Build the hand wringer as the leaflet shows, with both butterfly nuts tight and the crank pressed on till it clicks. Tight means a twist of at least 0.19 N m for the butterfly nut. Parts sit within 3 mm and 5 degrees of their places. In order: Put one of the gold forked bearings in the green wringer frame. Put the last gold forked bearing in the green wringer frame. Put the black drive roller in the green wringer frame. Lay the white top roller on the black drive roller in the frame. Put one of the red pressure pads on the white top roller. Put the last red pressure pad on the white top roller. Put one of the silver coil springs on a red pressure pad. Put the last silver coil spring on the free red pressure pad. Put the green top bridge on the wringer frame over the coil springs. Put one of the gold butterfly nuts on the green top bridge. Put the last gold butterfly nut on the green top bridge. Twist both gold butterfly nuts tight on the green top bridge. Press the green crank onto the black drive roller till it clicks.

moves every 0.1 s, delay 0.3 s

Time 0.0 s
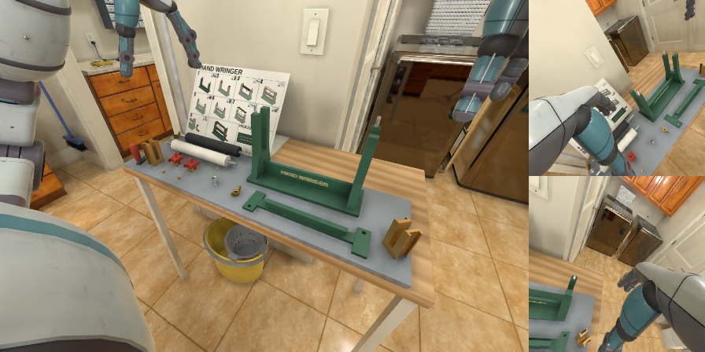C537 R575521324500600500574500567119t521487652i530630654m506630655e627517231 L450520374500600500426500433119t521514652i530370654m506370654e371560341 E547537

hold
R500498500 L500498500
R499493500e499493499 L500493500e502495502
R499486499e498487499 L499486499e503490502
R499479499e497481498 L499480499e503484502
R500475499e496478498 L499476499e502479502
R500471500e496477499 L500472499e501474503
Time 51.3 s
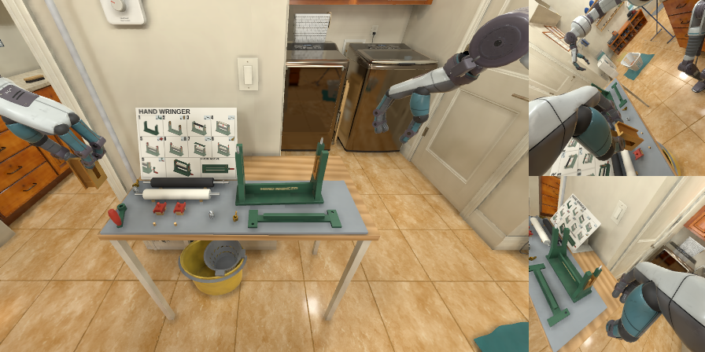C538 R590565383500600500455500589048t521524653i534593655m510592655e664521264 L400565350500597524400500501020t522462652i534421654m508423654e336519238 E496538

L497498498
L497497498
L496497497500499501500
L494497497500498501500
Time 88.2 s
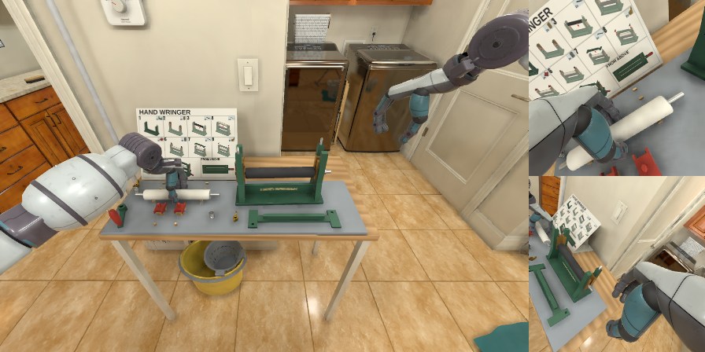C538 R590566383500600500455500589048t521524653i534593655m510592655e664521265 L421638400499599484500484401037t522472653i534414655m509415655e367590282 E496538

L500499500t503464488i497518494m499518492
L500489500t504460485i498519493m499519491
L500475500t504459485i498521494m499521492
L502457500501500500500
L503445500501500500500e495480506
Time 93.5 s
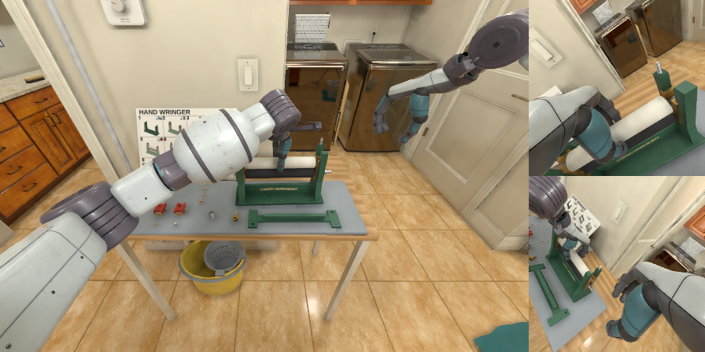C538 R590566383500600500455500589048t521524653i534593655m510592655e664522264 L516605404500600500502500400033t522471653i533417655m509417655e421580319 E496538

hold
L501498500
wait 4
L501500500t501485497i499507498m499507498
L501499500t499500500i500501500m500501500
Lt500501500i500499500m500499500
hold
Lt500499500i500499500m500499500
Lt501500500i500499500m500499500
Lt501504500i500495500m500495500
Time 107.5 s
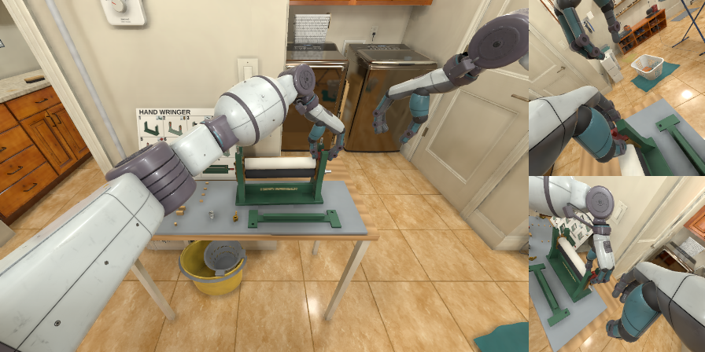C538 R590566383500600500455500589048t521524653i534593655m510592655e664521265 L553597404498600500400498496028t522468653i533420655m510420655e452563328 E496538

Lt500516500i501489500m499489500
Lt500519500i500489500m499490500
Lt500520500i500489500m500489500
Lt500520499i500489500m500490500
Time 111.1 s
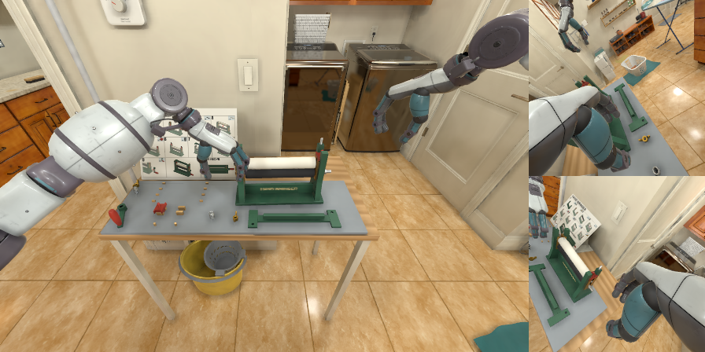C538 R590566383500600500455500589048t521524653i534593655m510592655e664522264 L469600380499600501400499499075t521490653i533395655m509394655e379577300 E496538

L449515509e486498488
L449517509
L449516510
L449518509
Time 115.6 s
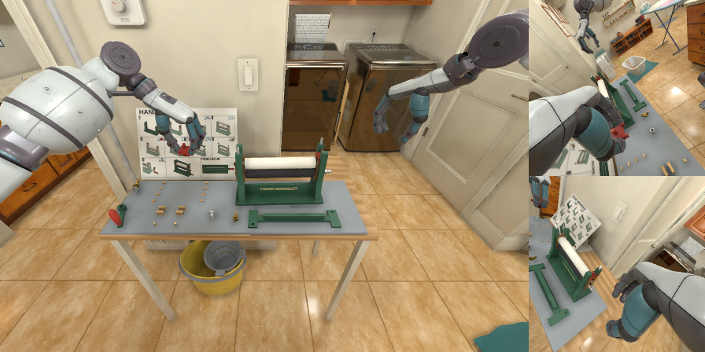C538 R590566383501600500455500589048t521524653i534593655m510592655e664521264 L445582392499600501400499500023t522465653i535422654m510421654e376565301 E496538

L550494515t505463485
L548505514
L536518510500499501500
L522525506
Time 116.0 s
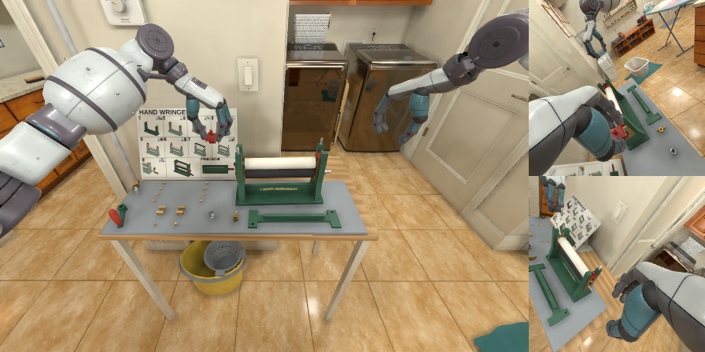C538 R590566383501600500455500589048t521524653i534593655m510592655e664521265 L466574399499600500400499500023t522465653i535422654m510421654e390559312 E496538

L509525502
L503519500501500499500
L500509500
hold
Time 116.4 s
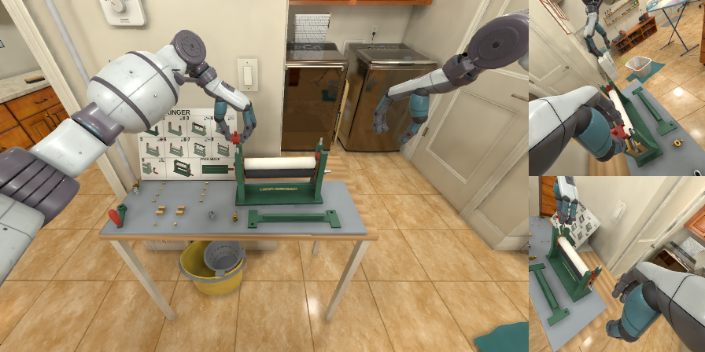C538 R590566383500600500455500589048t521524653i534593655m510592655e664521264 L481580403498600500400498499023t522465653i535421655m510421654e401561317 E496538

hold
hold
L500501500
hold
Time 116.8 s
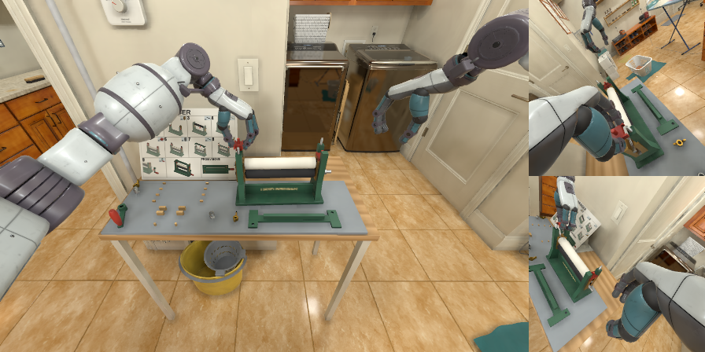C538 R590566383500600500455500589048t521524653i534593655m510592655e664521265 L482585403499600501400499499023t522465653i535421655m510421654e402564317 E496538

hold
L499501499
L498503498500499499500
L499506499
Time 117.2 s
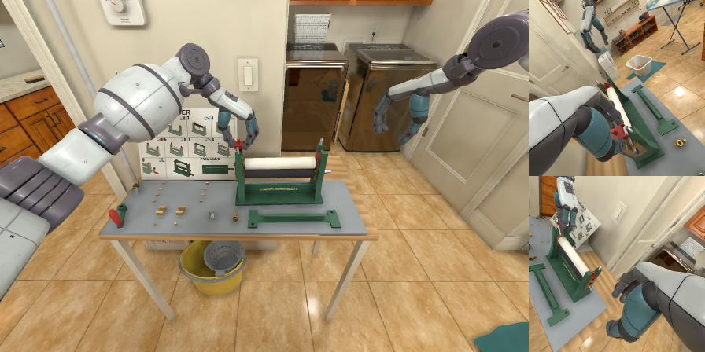C538 R590566383500600500455500589048t521524653i534593655m510592655e664522264 L482585403499600501400499499023t522465653i535421655m510421654e401564317 E496538

L499508500e497501499
L500509500
L500511500
L500516500t506463485
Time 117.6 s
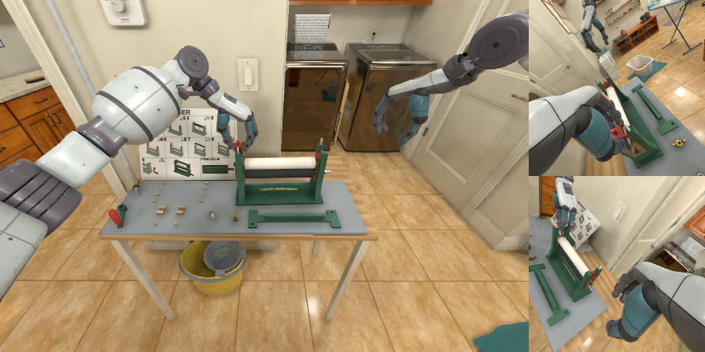C538 R590566383500600500455500589048t521524653i534593655m510592655e664522265 L482587403500600501400500498023t522465653i535421655m510421654e400566316 E496538

L499519500
L499518500
L500514500
L500507500
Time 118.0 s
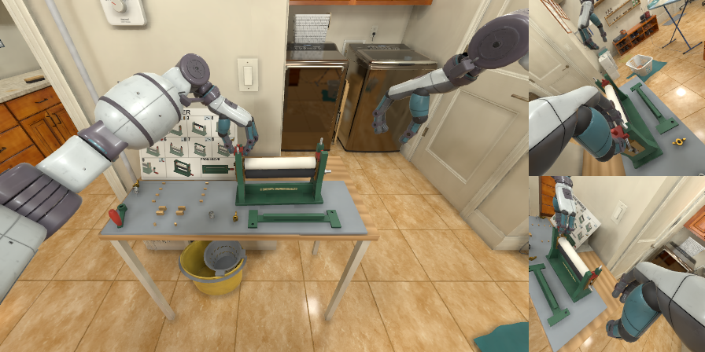C538 R590566383500600500455500589048t521524653i534593655m510592655e664522265 L482591403500600501400500498023t522465653i535421655m510422654e400567315 E496538

L500503499
hold
hold
L500500500500500500500
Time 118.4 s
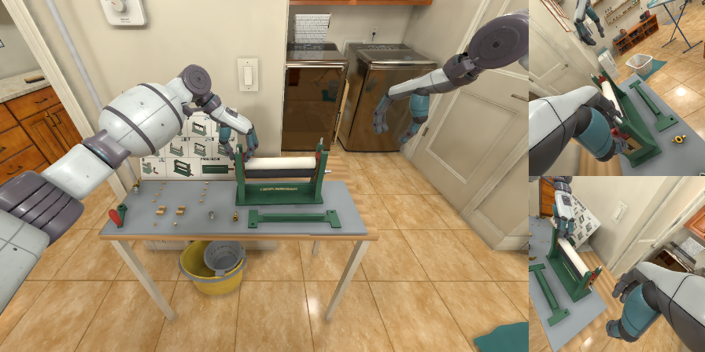C538 R590566383500600500455500589048t521524653i534593655m510592655e664521265 L482597403500600501400500498023t522465653i535421655m510422654e400570314 E496538

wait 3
Lt505468488i496518493m498516493
L500501500t502486497i498508498m499507498
L499502500499500500500t500501500i501500500m501500500
L499502500i501499500m501499500
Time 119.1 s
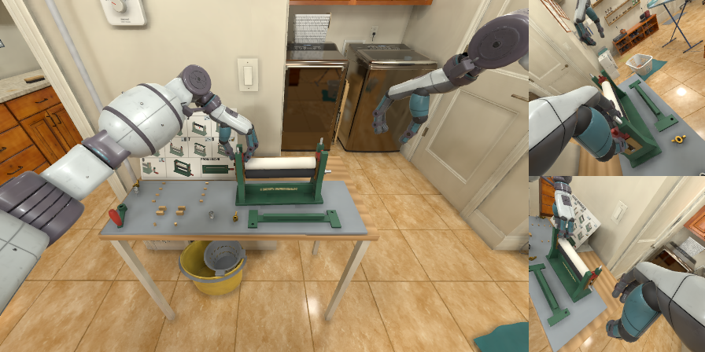C538 R590566383500600500455500589048t521524653i534593655m510592655e664521264 L482597403500600501400500498023t522465653i535421655m510422654e400571314 E496538

hold
L500502500500500501500t501500500i500499500m500499500
Lt501501500i500498500m500497500
Lt500505500i500493500m500493501
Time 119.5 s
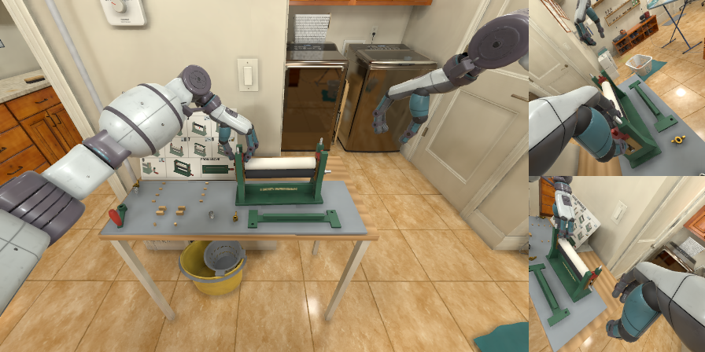C538 R590566383500600500455500589048t521524653i534593655m510592655e664521265 L482597403500600500400500498027t522468653i535420655m510421654e400571314 E496538

Lt500509500i499488500m499488501
Lt499510500i499484500m499483501
Lt499510500i499482499m499479501
Lt499510500i499483499m499477500
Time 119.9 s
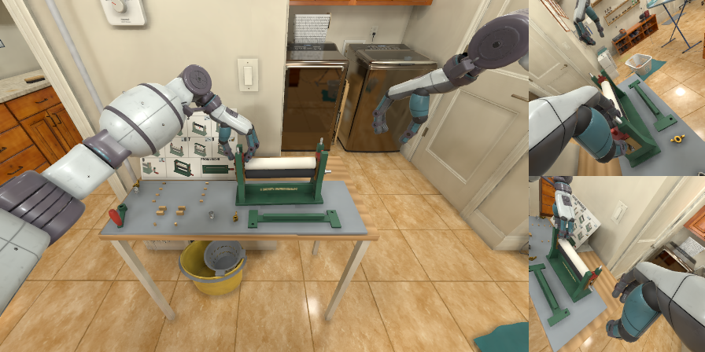C538 R590566383500600500455500589048t521524653i534593655m510592655e664522265 L482597403499600500400499498033t522470653i534417654m510418653e400570315 E496538

Lt500510500i499485499m499477499
Lt500511500i500493500m499477499
Lt500511500i501495501m500479499
Lt500512500i501495501m500482499
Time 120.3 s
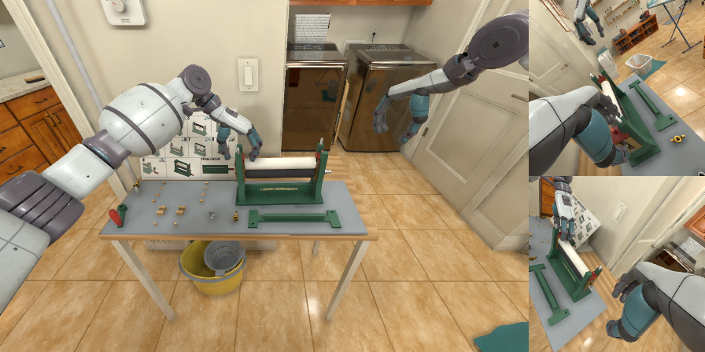C538 R590566383500600500455500589048t521524653i534593655m510592655e664522265 L482597403500600500400500498066t521483653i533395654m508397653e400570315 E496538

L500501500t500511500i500490501m501488499
Lt500511500i500488500m501500502
Lt500509500i500487499m501505502
Li500493500m501507503
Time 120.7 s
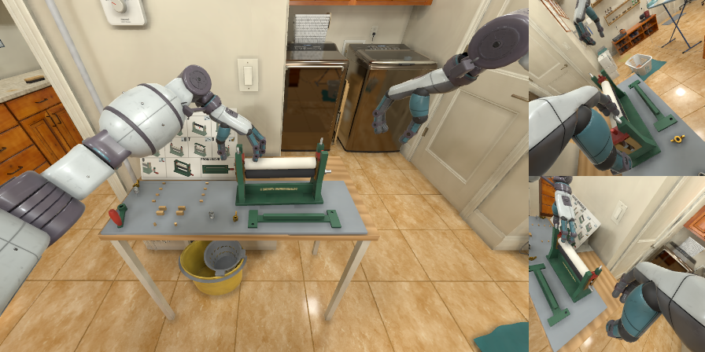C538 R590566383500600500455500589048t521524653i534593655m510592655e664522265 L482597403500600500400500498096t521496653i534388655m508372652e400570315 E496538

Li500499500m501508502
L499501500m501508502
L499500500i500503500m500509502
L499493500
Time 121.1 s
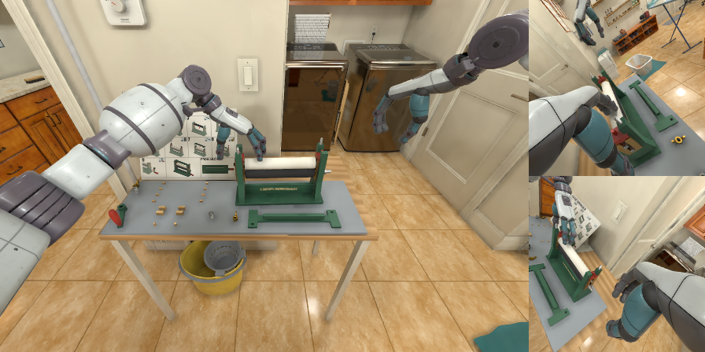C538 R590566383500600500455500589048t521524653i534593655m510592655e664521265 L482597403500600501400500498114t521507653i534373654m509372654e400571315 E496538

L499482500m500506501
L498468496500501500500m500500499
L495459490500502500500m500497499
L488467476500503500500m500496499e481488493
